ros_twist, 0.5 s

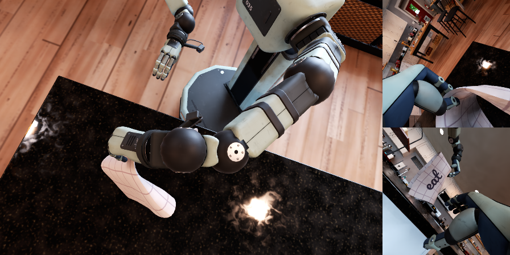R 446 25 946, 63 53 -57, 40 40 82, 74, tips 13 -4 104, 18 83 105, 3 83 105, -10 83 102. L 645 259 1172, 8 1 -100, -66 75 -4, 0, tips 12 -21 104, 17 -33 102, 4 -33 103, -10 -38 102. Camera 664 410 1765, -25 -22 -94, -89 44 13

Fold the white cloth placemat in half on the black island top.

right_twist: {linear: {x: 0.000, y: 0.000, z: 0.000}, angular: {x: 0.00, y: 0.00, z: 0.00}}
right_gripper: {position: 0.074}
right_thumb: {thumb_x: 0.000, thumb_y: 0.000, thumb_z: 0.000}
right_index: {index_x: 0.000, index_y: 0.000, index_z: 0.000}
right_middle: {middle_x: 0.000, middle_y: 0.000, middle_z: 0.000}
right_ring: {ring_x: 0.000, ring_y: 0.000, ring_z: 0.000}
left_twist: {linear: {x: 0.000, y: 0.000, z: 0.000}, angular: {x: 0.00, y: 0.00, z: 0.00}}
left_gripper: {position: 0.000}
left_thumb: {thumb_x: 0.000, thumb_y: 0.000, thumb_z: 0.000}
left_index: {index_x: 0.000, index_y: 0.000, index_z: 0.000}
left_middle: {middle_x: 0.000, middle_y: 0.000, middle_z: 0.000}
left_ring: {ring_x: 0.000, ring_y: 0.000, ring_z: 0.000}
